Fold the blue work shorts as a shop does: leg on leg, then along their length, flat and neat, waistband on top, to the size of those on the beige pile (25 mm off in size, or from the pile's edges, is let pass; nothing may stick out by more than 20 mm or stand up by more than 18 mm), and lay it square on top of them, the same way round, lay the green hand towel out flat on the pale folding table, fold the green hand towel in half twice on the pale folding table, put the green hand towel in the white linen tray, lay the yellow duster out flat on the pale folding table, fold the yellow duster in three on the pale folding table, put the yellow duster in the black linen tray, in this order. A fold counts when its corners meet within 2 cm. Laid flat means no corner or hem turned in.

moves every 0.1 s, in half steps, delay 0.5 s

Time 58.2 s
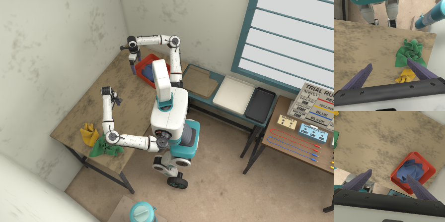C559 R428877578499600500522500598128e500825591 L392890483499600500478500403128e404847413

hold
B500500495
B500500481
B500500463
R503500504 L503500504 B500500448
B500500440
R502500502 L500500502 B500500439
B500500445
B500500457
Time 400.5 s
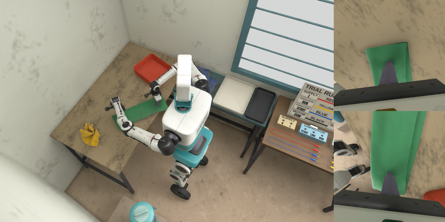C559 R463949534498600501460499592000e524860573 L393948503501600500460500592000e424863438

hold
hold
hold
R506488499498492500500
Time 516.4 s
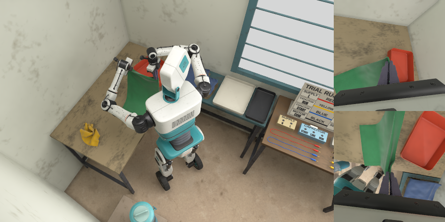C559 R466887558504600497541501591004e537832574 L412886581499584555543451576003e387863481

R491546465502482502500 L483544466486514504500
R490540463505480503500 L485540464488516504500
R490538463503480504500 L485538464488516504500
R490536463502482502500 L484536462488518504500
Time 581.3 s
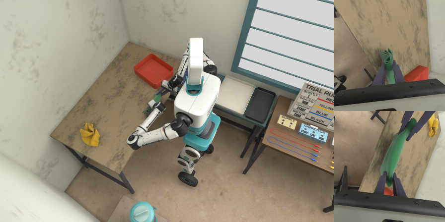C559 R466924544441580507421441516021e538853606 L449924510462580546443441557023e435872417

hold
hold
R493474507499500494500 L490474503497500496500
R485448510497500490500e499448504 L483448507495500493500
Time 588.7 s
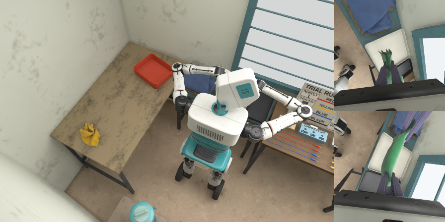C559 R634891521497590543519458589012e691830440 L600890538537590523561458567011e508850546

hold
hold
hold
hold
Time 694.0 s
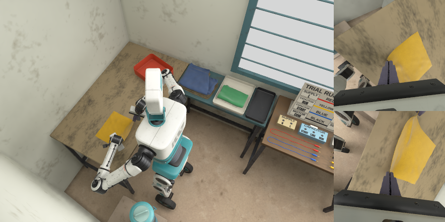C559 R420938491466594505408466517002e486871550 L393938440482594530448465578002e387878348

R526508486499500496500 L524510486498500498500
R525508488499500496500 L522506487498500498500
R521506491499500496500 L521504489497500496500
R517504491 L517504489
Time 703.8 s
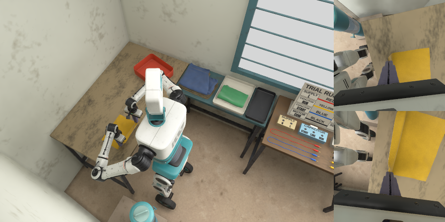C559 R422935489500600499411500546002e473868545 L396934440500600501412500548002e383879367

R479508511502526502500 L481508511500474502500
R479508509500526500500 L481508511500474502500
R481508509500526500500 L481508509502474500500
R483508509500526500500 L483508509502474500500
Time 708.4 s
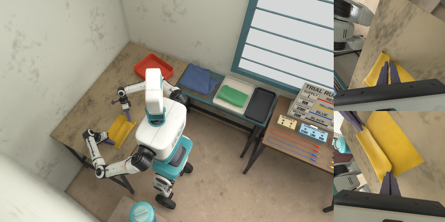C559 R408947497513588455474547585016e472877540 L381946447545588515415547475016e387886372

R491488524 L477486493
R487484520504500501504 L476484500499500504504
R478476517510500502500 L473478508498500510500
R470470519519500505504 L470472513495500519504
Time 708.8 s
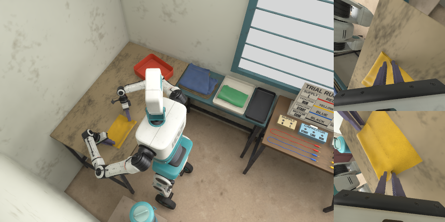C559 R407946499513589456474546585018e472877541 L379945447544589514415546475018e387885372

R465470521523500507500 L464468517493500521500
R465474521523500507500 L463474520493500521500
R463486520521500507500 L463486522493500521500
R462498518521500507500 L467498521493500523500
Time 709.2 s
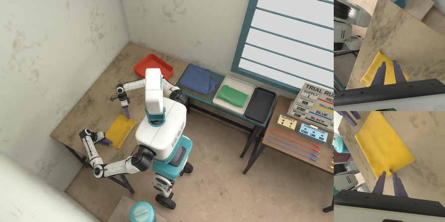C559 R404942504512591460474541587026e471874542 L373941446539591513413541474026e385882373

R464506514521500507500 L469504525493500523500
R463508510521500507504 L472510526493500521504
R463514508521500507500 L474514530495500521500
R467516507519500507500 L476518528495500519500
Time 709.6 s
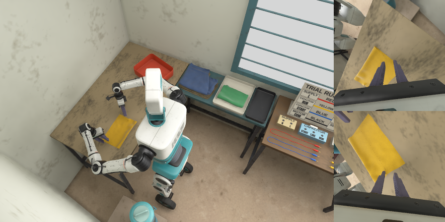C559 R396937509507597476472525593030e465869541 L365936450524597508407525473030e382877378

R478510503513500504500 L487512518496500513500
R492504501
L500500500
hold
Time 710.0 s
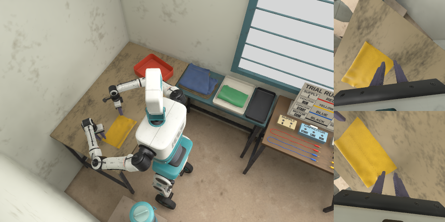C559 R388939511502600492471509595034e459868537 L359938456508600504404509472034e382876385

hold
hold
hold
hold
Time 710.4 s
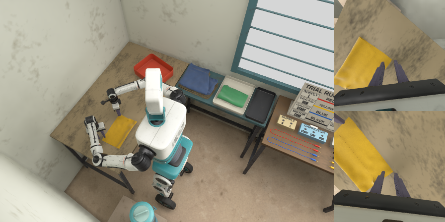C559 R386940512501600497471503596034e457868535 L357940458502600502404503472034e383875388

R502500500
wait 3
L525504492500500500503
L548508485500500500497
L554512482
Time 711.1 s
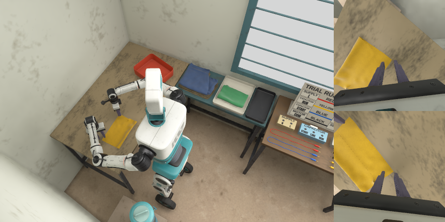C559 R386940512501600497471503596034e457868535 L358940458502600502404503472034e383875388

L548512485500500500496e504514473
L541514488500500500506
L533514491500500498490
L527516490500500498493
L521516493
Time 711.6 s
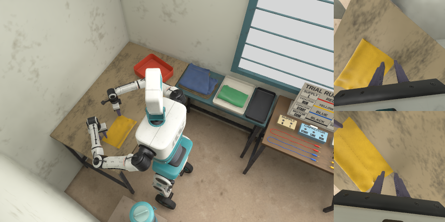C559 R386940512501600497471503596034e457868535 L364941456502600502404503472034e384879383

L518518495
L512516496
L506510497
hold
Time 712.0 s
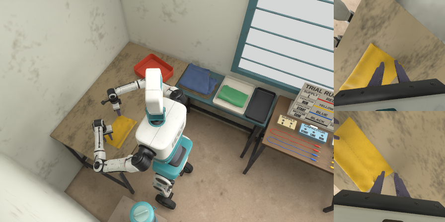C559 R386940512501600497471503596034e457868535 L372944454502600502404503472037e385882379

hold
hold
hold
hold
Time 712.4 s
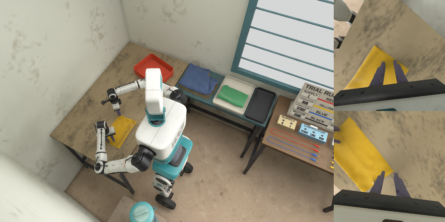C559 R386940512501600497471503596034e457868535 L376947452502600502404503472030e386883378

L500502500
L500504500
L500506500
L500506500
L500504500
L500502500
hold
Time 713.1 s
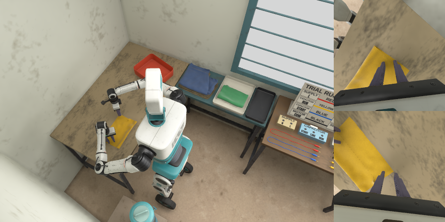C559 R386940512501600497471503596034e457868535 L376948452502600502404503472030e386884378

hold
L500502500
hold
L500502500
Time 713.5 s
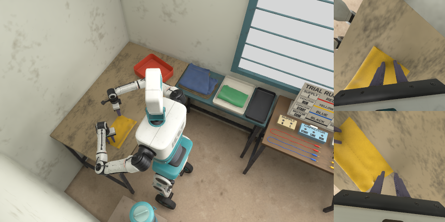C559 R386940512501600497471503596034e457868535 L376949452502600502404503472030e386884377

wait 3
L504500501500500500495
L507498503500500500490
L507500503
L506500501500500500494
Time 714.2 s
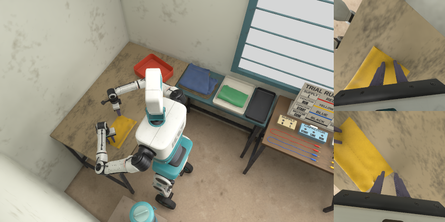C559 R386940512501600497471503596034e457868535 L376949452502600502404503472030e386884377

L506500501
L504500501500500500496
L504500501
L504500501500500500497
L504500501
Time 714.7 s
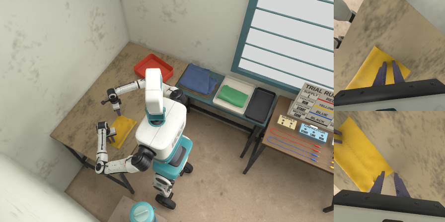C559 R386940512501600497471503596034e457868535 L377949453502600502404503472017e386884378

L502500502500500500497
hold
hold
L502500500
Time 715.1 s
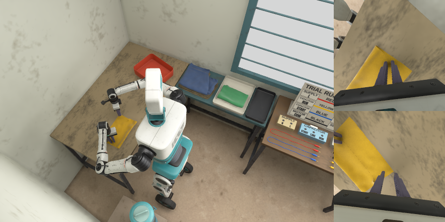C559 R386940512501600497471503596034e457868535 L378949453502600502404503472009e386885378

L502500500500500500495
L502500500
hold
hold
hold
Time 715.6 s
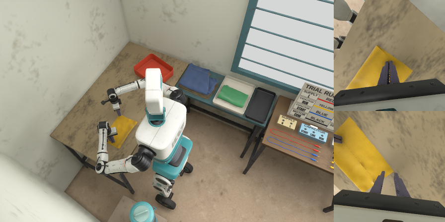C559 R386940512501600497471503596034e457868535 L378949453502600502404503472003e387885378

hold
L500500498
L497500494
L495500493
L495500495
L497500494
L497500492
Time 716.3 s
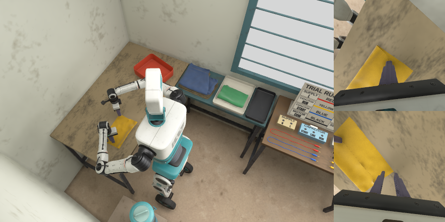C559 R386940512501600497471503596034e457868535 L379949453502600502404503472000e387885378

L497502492
L497502494
L497500494
L495500495
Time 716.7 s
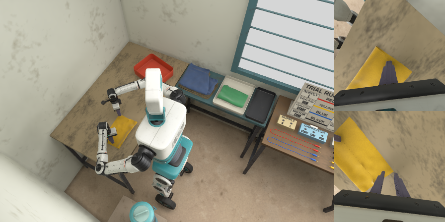C559 R386940512501600497471503596034e457868535 L378949452502600502404503472000e386885377

L497500496
hold
hold
L499500496
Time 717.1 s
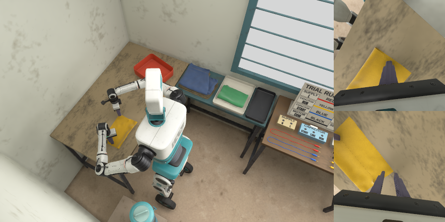C559 R386940512501600497471503596034e457868535 L377949450502600502404503472000e386885375

L497500494
L497500492
L497500492
L497500494
L499500494
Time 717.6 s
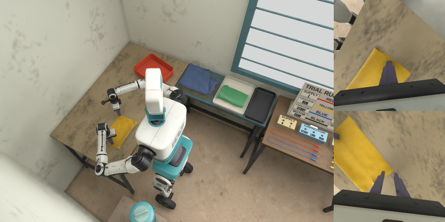C559 R386940512501600497471503596034e457868535 L377949450502600502404503472000e386884375

L499500494
L497500494
L497500494
L499502494
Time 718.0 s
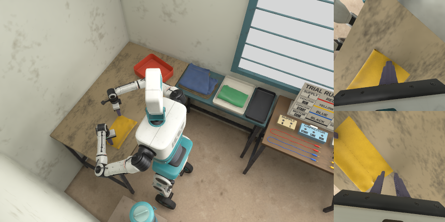C559 R386940512501600497471503596034e457868535 L376949448502600502404503472000e386884373

hold
hold
hold
L500496500
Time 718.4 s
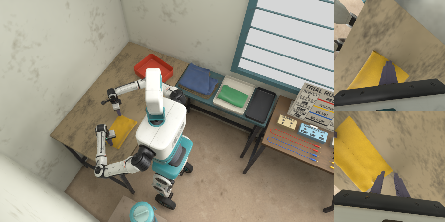C559 R386940512501600497471503596034e457868535 L376949447502600502404503472000e386884372

L500494500
L498490500
L496486501500500500514
L489480506500500500510
L480476513500500500520
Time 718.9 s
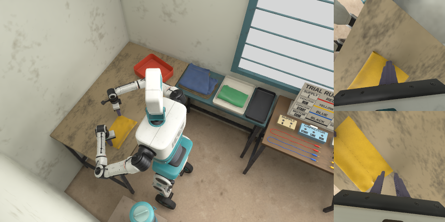C559 R386940512501600497471503596034e457868535 L376949446502600502404503472000e386884372

L468476519
L461480522500500500511
L461488524
L465496521500500500517
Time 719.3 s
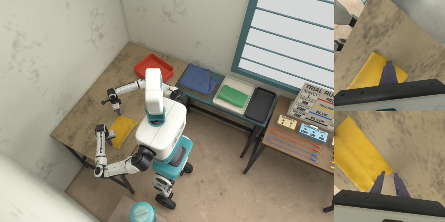C559 R386940512501600497471503596034e457868535 L375947447502600502404503472000e385883372

L466502519
L466506519500500502504
L466512519
L472516518
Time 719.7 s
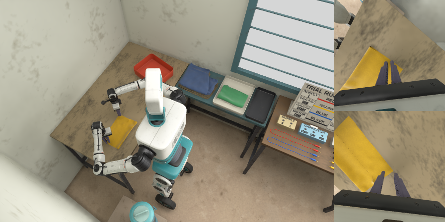C559 R386940512501600497471503596034e457868535 L368942451502600502404503472024e384880378

L483510511
L495502505
L498500500
hold
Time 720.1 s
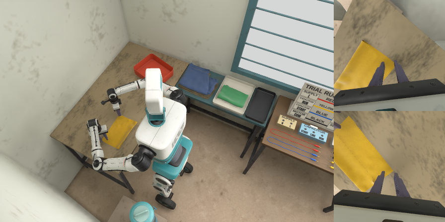C559 R386940512501600497471503596034e457868535 L360943455502600502404503472034e383878385

R500504500500500500503 L500502500
R500520498 L500508500
R497536496 L502514498500500500503
R497536496500500500495 L502516498
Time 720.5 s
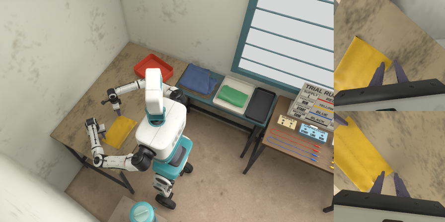C559 R386940512501600497471503596034e457868535 L357944457502600502404502472034e384877387

R497530496 L500514498
R500524498 L500512498
R500518500500500502505 L502512500500500500495
R500512502 L502510500
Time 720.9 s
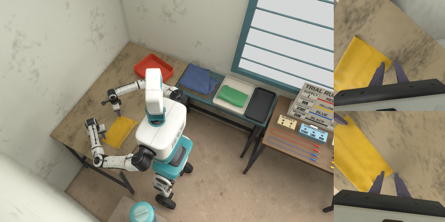C559 R386944511501600497471503596037e457870534 L358946457502600502404502472034e384878387

R502508502 L500508500
L498504500500500500505
hold
R500504500
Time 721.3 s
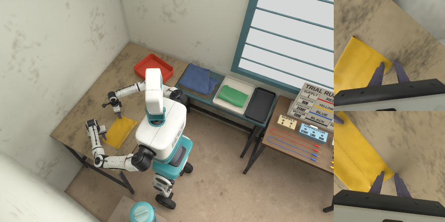C559 R385950511500600497471503596037e457872533 L358949457502600502404502472037e385879387

hold
hold
hold
R502504498500500498495 L502504502500500500496
R503504493500500498490 L507504503500500500491
